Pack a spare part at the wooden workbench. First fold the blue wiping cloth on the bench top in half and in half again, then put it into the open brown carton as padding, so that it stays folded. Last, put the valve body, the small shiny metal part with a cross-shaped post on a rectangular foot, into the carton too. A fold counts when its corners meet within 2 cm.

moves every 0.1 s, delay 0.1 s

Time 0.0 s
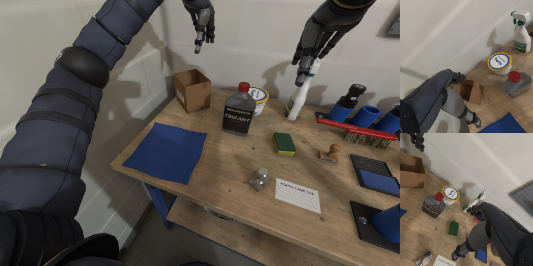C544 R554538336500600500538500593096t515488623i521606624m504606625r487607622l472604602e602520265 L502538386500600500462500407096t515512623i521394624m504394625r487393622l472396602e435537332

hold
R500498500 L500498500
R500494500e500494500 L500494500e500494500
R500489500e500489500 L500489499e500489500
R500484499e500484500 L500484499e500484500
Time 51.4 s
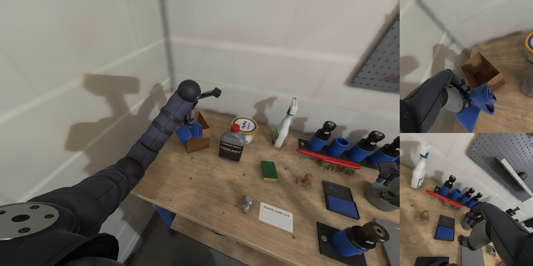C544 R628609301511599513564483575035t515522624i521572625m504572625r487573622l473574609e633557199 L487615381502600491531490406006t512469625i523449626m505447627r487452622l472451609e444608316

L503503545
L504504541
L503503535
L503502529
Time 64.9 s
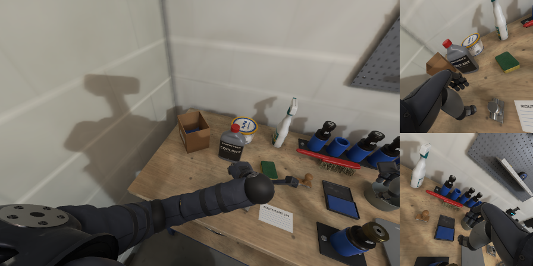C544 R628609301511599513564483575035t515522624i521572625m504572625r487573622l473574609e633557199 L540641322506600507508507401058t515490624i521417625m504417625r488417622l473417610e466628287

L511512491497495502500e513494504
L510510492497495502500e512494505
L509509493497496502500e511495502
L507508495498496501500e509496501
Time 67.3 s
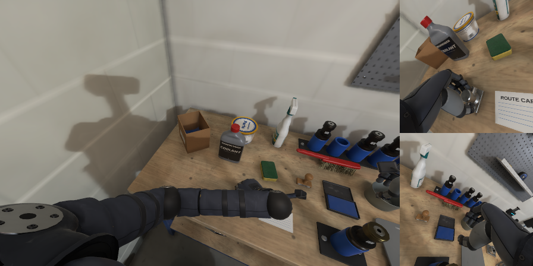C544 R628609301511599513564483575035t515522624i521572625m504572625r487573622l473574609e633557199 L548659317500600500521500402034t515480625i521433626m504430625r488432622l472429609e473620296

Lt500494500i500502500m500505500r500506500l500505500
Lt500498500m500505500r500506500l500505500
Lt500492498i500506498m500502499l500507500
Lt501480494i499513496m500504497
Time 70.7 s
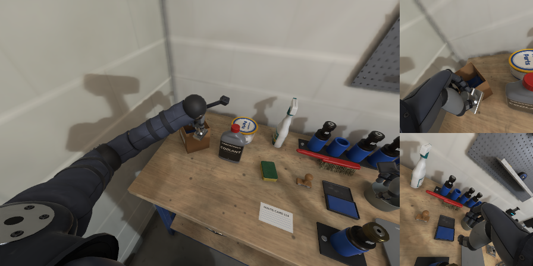C544 R629609301511599513564483575035t515522624i521572625m504572625r487573622l473574609e633557199 L497616381514599508527504404021t516472624i520439625m504433626r488443621l472439609e428597321

L490499543493497504500
L490500542493497505500
L491501541493497505500
L493500536494498504500
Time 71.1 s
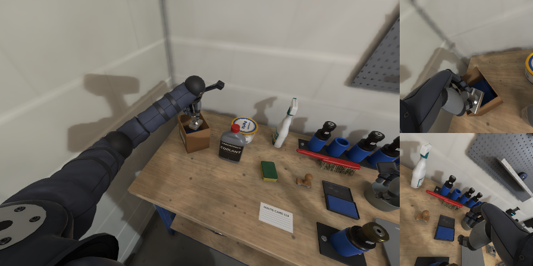C544 R629609301511599513564483575035t515522624i521572625m504572625r487573622l473574609e633557199 L493616400507600496531494405021t516472624i520439625m504433626r488442621l472439609e438589327

L494500530496498503500
L495500522497498502500
L497499514498499502500t501473490i500514495m501513494
L499499507
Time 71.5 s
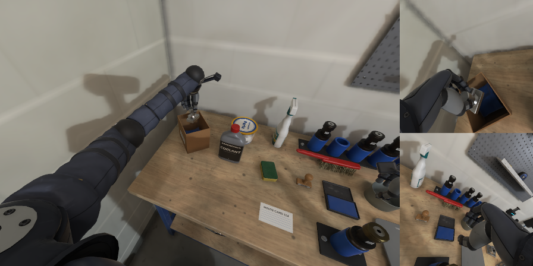C544 R628609301511599513564483575035t515522624i521572625m504572625r487573622l473574609e633557199 L490616409504599490533489406021t516472624i520439625m504433626r488442621l472439609e444584330

L499499503
hold
hold
hold
hold
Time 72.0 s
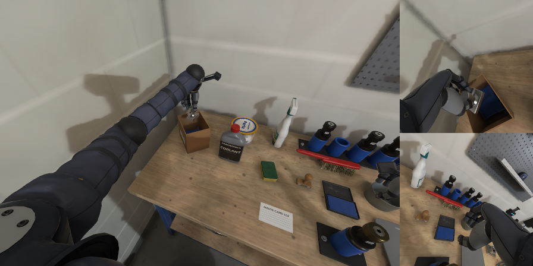C544 R629609301511599513564483575035t515522624i521572625m504572625r487573622l473574609e633557199 L490616411504599490533490406021t516472624i522440625m504433625r488442621l472439609e447582330

L500509499501500500500
L500520498502500501500
L499530497504500502500
L499536497505500502500
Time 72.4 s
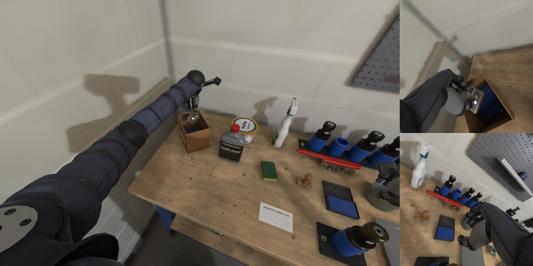C544 R629609301511599513564483575035t515522624i521572625m504572625r487573622l473574609e633557199 L490622411502600492534492406021t516472624i522440625m504433625r488442621l472439609e446585329

L500540498505500502500e495518492
L500540498504500501500e498515493
L499537498e501514493
L500534499501500500500e505511494
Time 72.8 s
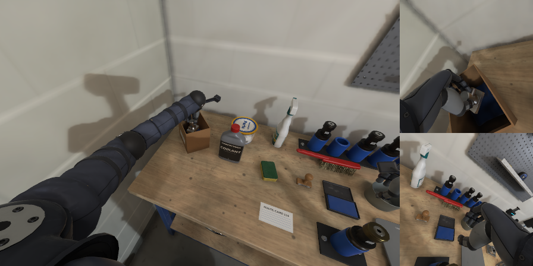C544 R629609301511599513564483575035t515522624i521572625m504572625r487573622l473574609e633558199 L490640410500600499534499406021t516472624i522440625m504433625r488442621l472439609e444593326

L500529499e506509496
L500522499e505506497
L500516500
L500509500
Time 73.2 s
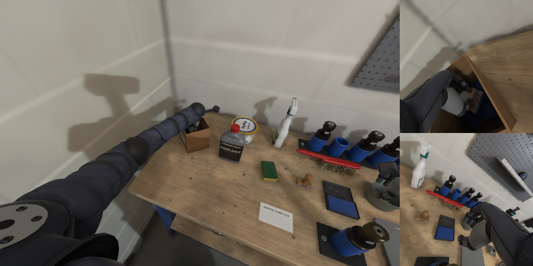C544 R629609301511599513564483575035t515522624i521572625m504572625r487573622l473574609e633557199 L490653410500600499534499406021t516472624i522440625m504433625r488442621l472439609e447597323

L500504499
Lm500514494
hold
hold
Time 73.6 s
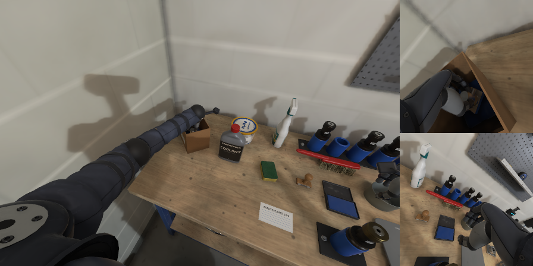C544 R629609301511599513564483575035t515522624i521572625m504572625r487573622l473574609e633557199 L490654410500600499534499406021t516472624i522440625m504433625r488442621l472439609e447597324

Lt500486496i499506498m501507497r500501500
Lt500501500i500499500m501500500r500499500
Lt500502500i500498500m501498500r500498500l500498500
Lt500503500i500497500m500497500r500497500l500497500
